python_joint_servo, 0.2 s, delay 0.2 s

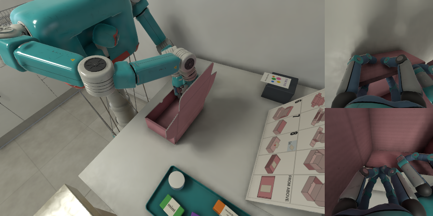R joints 81 2 -77 54 77 -62 -66, 503 126 89, 17 29 -94, -70 71 9, 0, tips 0 -4 122, 5 0 122, 0 5 123, -5 0 122. L joints 27 13 -34 107 13 -103 -92, 444 126 43, 36 -1 -93, 69 68 25, 11, tips 0 14 119, 15 0 119, 0 -10 117, -11 0 117. Torso joints 500. Base. Camera 720 -349 605, -45 47 -76, 80 59 -11
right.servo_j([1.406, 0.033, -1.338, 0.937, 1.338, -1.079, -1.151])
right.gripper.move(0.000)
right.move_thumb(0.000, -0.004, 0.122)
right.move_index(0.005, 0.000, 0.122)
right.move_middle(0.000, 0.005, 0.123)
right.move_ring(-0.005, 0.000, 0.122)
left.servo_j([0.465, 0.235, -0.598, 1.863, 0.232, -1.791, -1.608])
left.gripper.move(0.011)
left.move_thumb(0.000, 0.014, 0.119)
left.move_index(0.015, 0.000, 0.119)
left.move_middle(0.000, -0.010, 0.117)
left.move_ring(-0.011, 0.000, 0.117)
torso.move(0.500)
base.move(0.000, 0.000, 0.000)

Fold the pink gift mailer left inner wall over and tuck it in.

right.servo_j([1.381, 0.019, -1.348, 0.895, 1.340, -1.070, -1.183])
right.move_thumb(0.000, 0.020, 0.102)
right.move_index(-0.029, 0.000, 0.090)
right.move_middle(0.000, -0.029, 0.090)
right.move_ring(0.029, 0.000, 0.090)
left.servo_j([0.452, 0.233, -0.601, 1.826, 0.233, -1.758, -1.605])
left.gripper.move(0.000)
left.move_thumb(0.000, -0.001, 0.109)
left.move_index(-0.011, 0.000, 0.102)
left.move_middle(0.000, 0.010, 0.103)
left.move_ring(0.010, 0.000, 0.103)
torso.move(0.499)
